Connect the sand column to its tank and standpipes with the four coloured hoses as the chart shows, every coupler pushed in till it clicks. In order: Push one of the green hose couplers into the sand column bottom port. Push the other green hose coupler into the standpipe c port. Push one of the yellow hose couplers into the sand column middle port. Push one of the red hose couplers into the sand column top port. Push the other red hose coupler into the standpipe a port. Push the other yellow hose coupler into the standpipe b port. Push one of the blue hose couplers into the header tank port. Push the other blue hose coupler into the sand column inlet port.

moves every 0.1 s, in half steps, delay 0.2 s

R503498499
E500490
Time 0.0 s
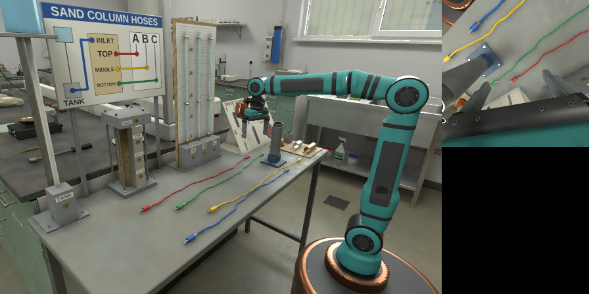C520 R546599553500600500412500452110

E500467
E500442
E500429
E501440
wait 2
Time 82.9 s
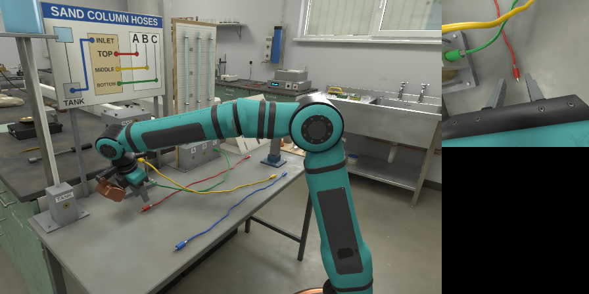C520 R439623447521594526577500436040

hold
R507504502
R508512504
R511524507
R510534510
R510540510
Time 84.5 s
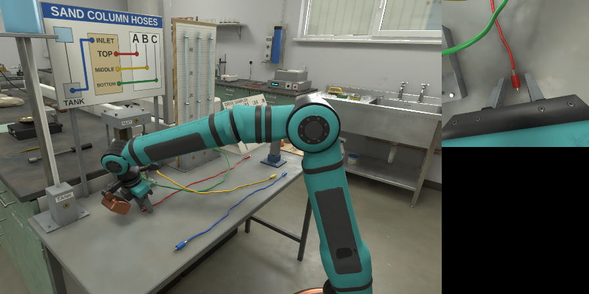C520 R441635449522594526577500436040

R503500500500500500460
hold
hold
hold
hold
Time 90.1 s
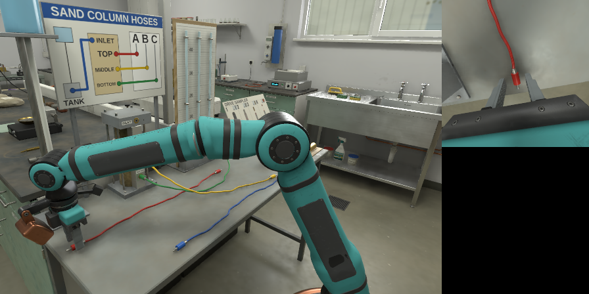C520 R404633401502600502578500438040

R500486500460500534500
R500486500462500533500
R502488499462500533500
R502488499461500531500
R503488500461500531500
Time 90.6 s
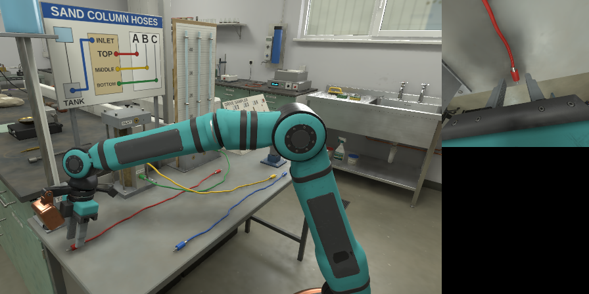C520 R404631401482596477578500438040

R503490500461500531500
R502492503461500531500
R504492502464502531500
R502492503467502529500
R504492502470500523500
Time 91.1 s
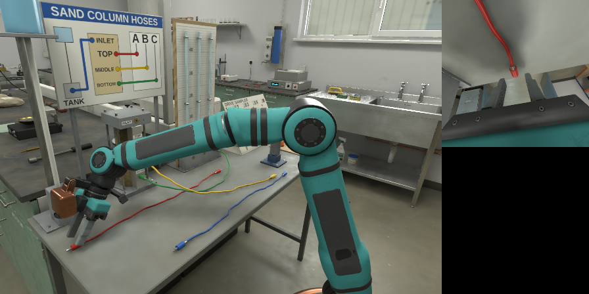C520 R404630400463580452579500438040

R502494503476500519500
hold
hold
R503496500
hold
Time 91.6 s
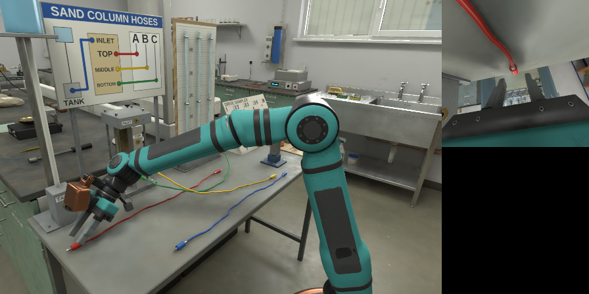C520 R404629401453566441578500438040

hold
R503502500500502500500
R503508498500504500500
R503516498
R503522497
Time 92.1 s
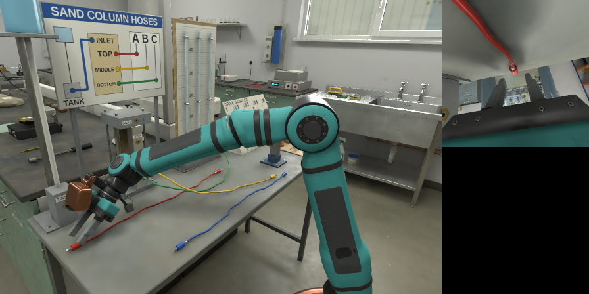C520 R404629401452565440578500438040

R503522500
R503520500
R503516500
R503510500
R503506500
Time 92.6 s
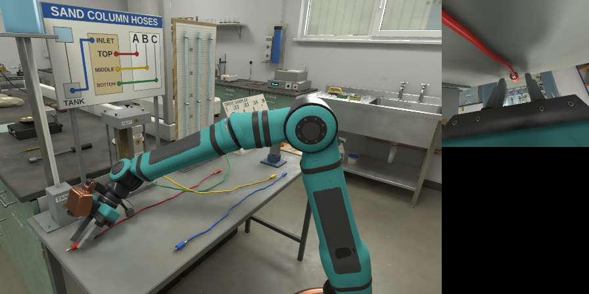C520 R404633401452565441577500436040

hold
hold
R503500500500500500460
hold
hold
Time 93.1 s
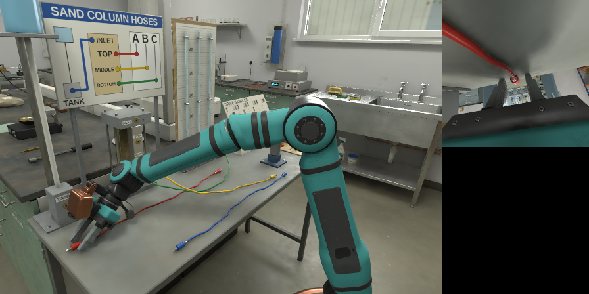C520 R405635401451564441577500436029

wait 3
R501496502
R501494502
R501488502
R501482502
R502474499
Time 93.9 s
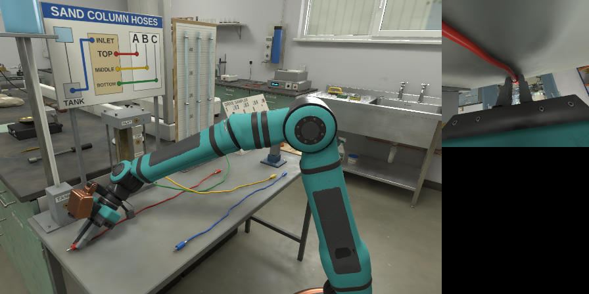C520 R405635401452564441577500437014

R502470499
R503468500500504500500
R503464500500508500500
R504454499498514501500
R504442499500520503500
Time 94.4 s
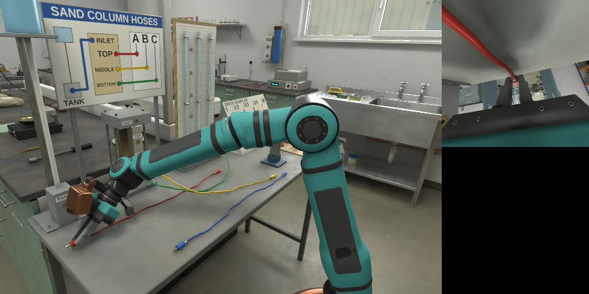C520 R404630401451565441577500436014

R504430499500524503500
R506424500501528501500
R506420500500530500500
R506420500500532500500
R504424501500534500500
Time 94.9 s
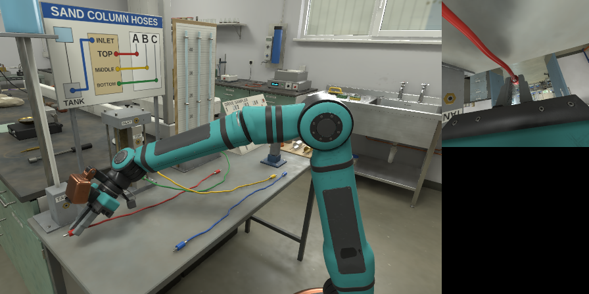C520 R405621401444564447569500427014

R503428503500534500500
R503434502500532500500
R503438502499532502500
R505446503499532502500
R505450503501532503500
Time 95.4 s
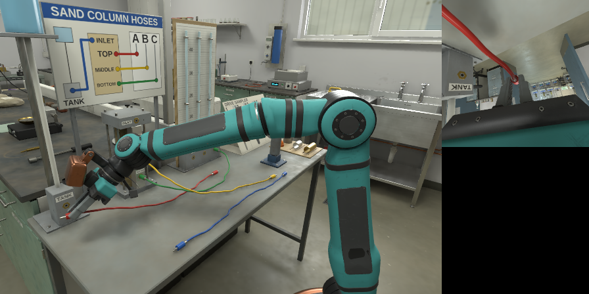C520 R405608401435565460552500415014

R505454503502532501500
R506458505502532501500
R507462509500532500500
R509462510499532502500
R511464512499532502500
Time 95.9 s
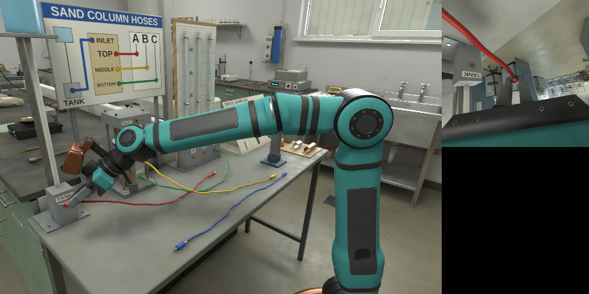C520 R405599401428564474534500406014

R511466513500532500500
R513466517500534500500
R515466519500534500500
R515468520500532500500
R516470524500532500500
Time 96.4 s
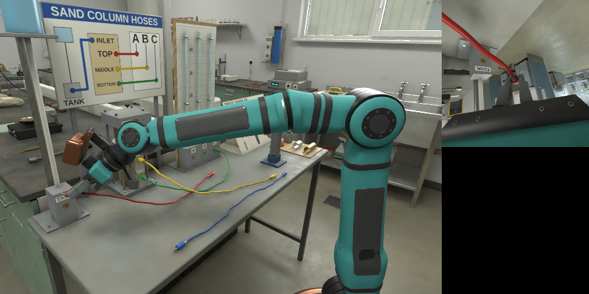C520 R407593404424564489513500401014

R517472525500532500500
R520474526502532502500
R521474527502532502500
R522476530500532502500
R524480535500534500500
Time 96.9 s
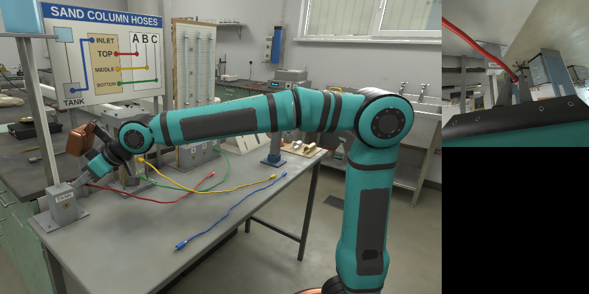C520 R410588408424564507491500400014

R524482539500534500500
R527486542500534500500
R529488544500532500500
R534490553500532500500
R539490561500532500500
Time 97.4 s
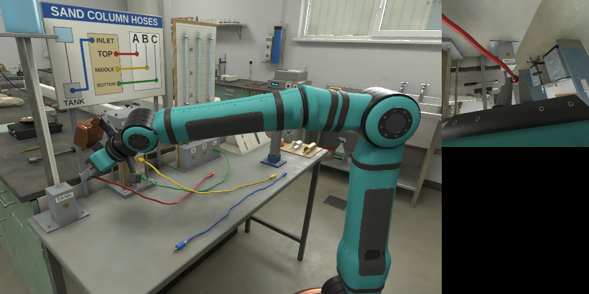C520 R414585415427564523470499405014

R542490572500532500500
R547492578500530500500
R549494583502528499500
R548496583502526499500
R549496585502524499500
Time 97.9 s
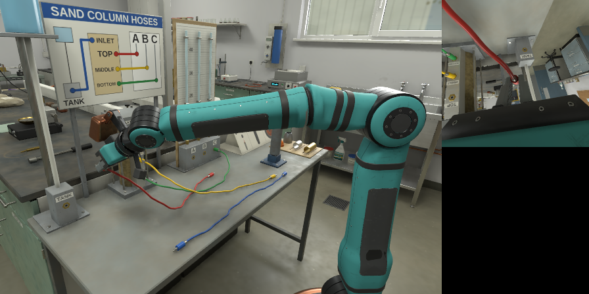C520 R420584425432564535453499412014

R547496586500520500500
R546496584500518500500
R547494584500514500500
R546494586500510500500
R544496587
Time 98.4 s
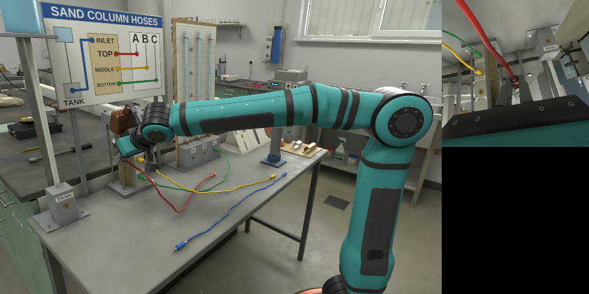C520 R428584441438564545441499419014

R541498588500504500500
R537498588
R532498585
R528498580
R523498566
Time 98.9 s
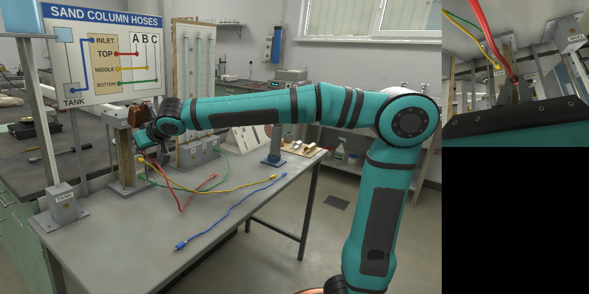C520 R436584457440564548437499422014

R517498553
R512496534
hold
hold
hold
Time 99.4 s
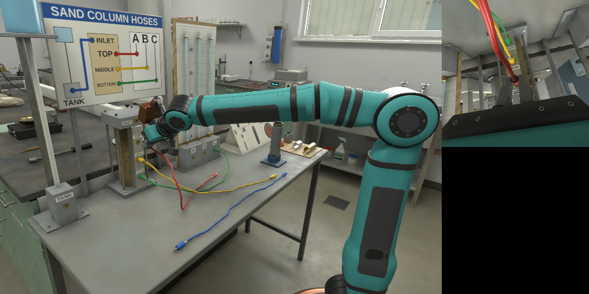C520 R439584470440564548437499422014

hold
R498498504
R492498509
R486498514
R483498517
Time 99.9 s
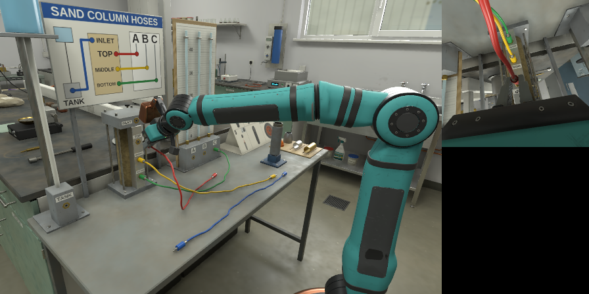C520 R439584471440564548437499422014

R481498518
R483498517
R487498513
R492496509
R497496505
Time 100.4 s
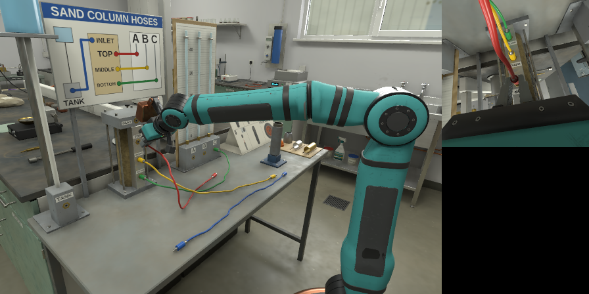C520 R436584474440564548437499422014

hold
hold
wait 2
R500498500
R498500501
R497500503
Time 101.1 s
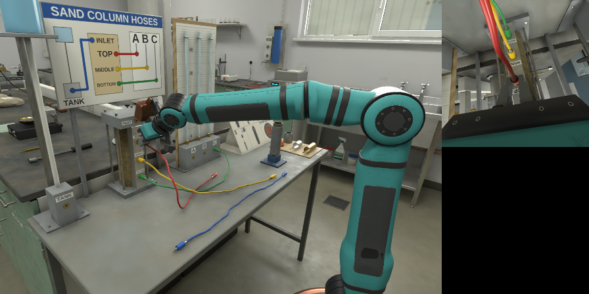C520 R435584475440564548437499422014

R495500504
R495498504
R494498505
R495498507
R492498506
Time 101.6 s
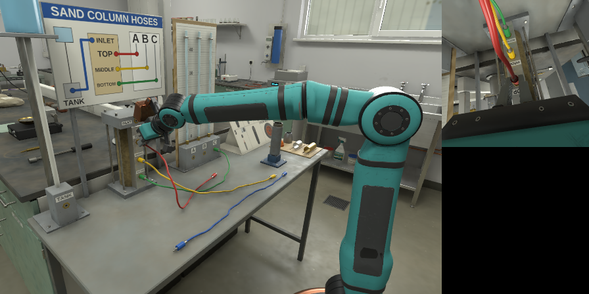C520 R434584475440564548437499422014

R494496508
R492496509
R492498509
R492498509501500502500
R489498509
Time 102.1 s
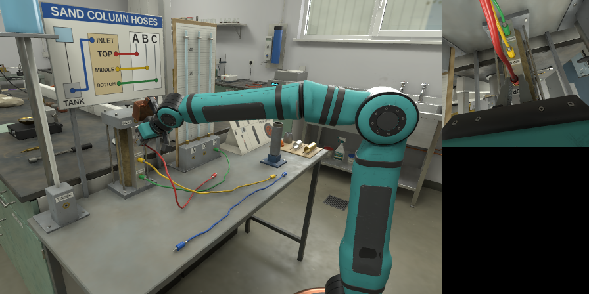C520 R432584476441565548437499422014

R488498510
R486500511
R489500512
hold
hold
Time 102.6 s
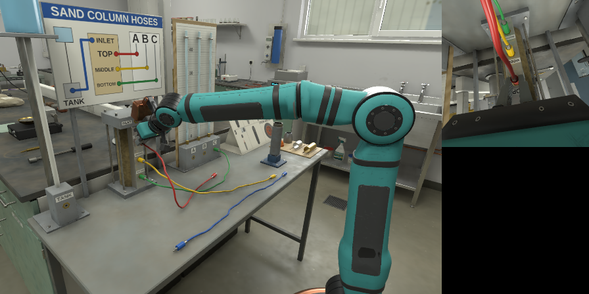C520 R431584477441565548437500423014

R495500507
R497498505
R500498503
R503498500
R506498498
R507498496
hold
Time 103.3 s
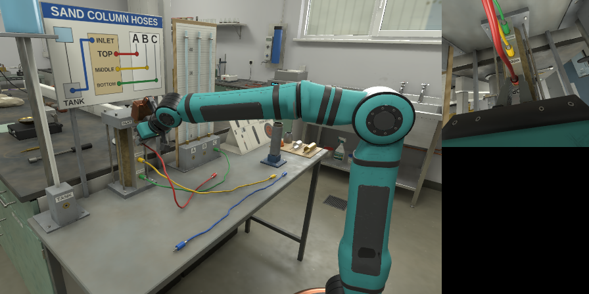C520 R431584477440564548437499423014

hold
R507498497499500498500
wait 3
R504498499499500498526
R503498500
hold
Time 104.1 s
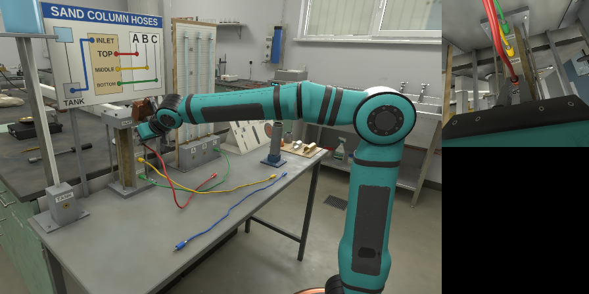C520 R431584477440564548437499422018

R501496502
R503494500
R507490497
R515480490
R525472483
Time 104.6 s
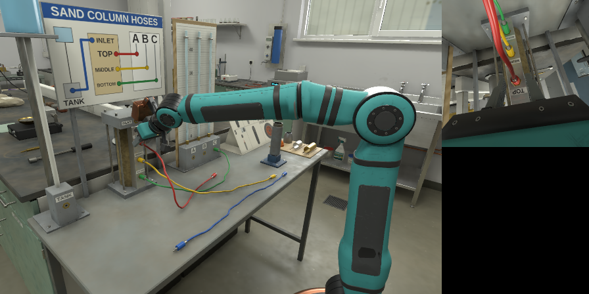C520 R432584477440564548437499422040

R535462474
R540458470
R531466475
hold
hold
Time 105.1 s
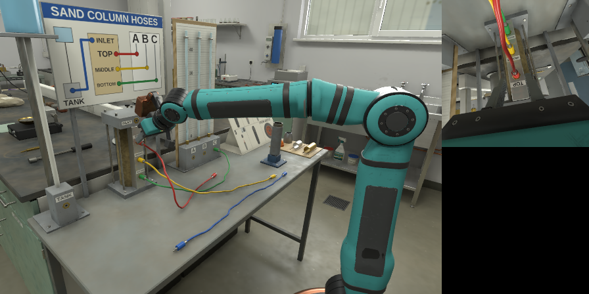C520 R436579473440564548437499422040

R503496497
hold
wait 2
R514492499500504500500
R530488499500506500500
R553480498500512500500
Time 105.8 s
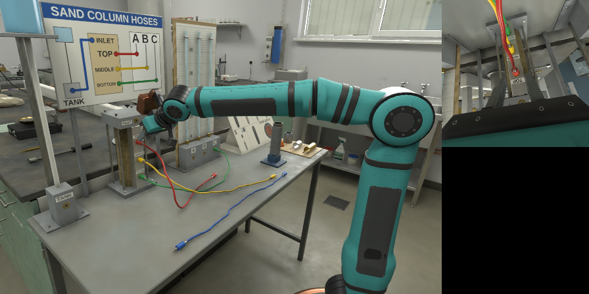C520 R438577472440564548437499422040

R574478501500516500500
R593480507500520500500
R607488515500522500500
R614494522500524500500
R617500525500524500500
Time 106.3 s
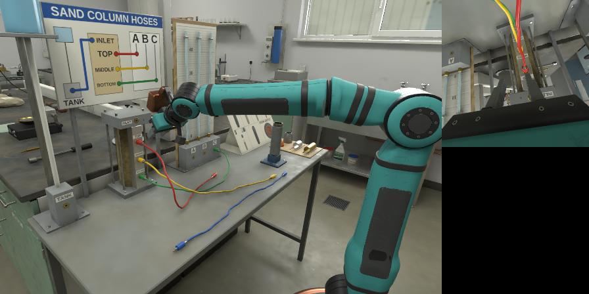C520 R449574472445564553431499428040

R617504531500524500500
R615506533500524500500
R613510540501522498500
R610512544501522498500
R604518545500520497500
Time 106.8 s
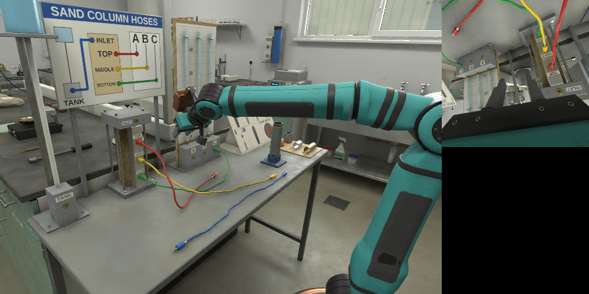C520 R472575478454564561420499440040

R594518544500518500500
R575518538500514500500
R558512532500510500500
R537508520
hold
